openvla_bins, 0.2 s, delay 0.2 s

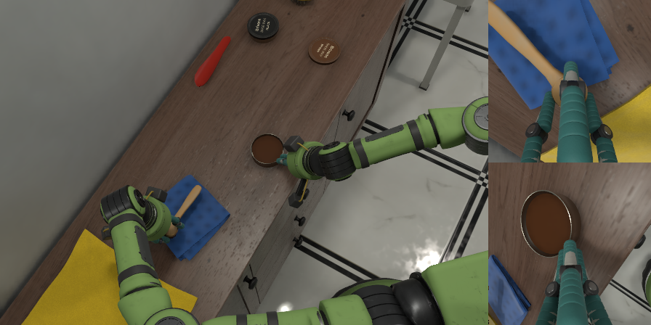R 94 -6 1206, -40 -2 92, 89 -26 38, 2. L -167 147 1116, 22 29 93, 67 65 -36, 38. Camera 1132, -7 -41 -91

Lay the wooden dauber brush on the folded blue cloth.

128 128 128 128 128 128 0 128 130 133 126 128 128 75
